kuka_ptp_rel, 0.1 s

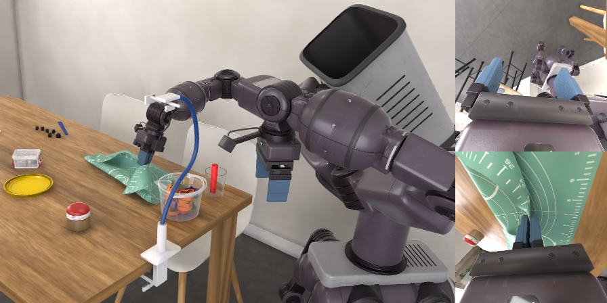R joints 104 91 -61 110 -95 61 -80, 777 -295 42, 30 22 -93, -73 -57 -37, 3. L joints 103 129 -26 129 -50 99 -137, 521 360 306, -1 1 -100, 0 -100 -1, 94. Torso joints 20. Camera 770 1186 741, -17 -90 -40, -99 15 8

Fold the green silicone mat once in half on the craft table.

R: PTP_REL {A1 1.36, A2 0.43, A3 -1.96, A4 0.12, A5 0.60, A6 0.17, A7 -0.18}
R: GRIP(5.4)
L: PTP_REL {A1 0.06, A2 0.07, A3 -0.10, A4 -0.02, A5 0.00, A6 -0.03, A7 -0.09}
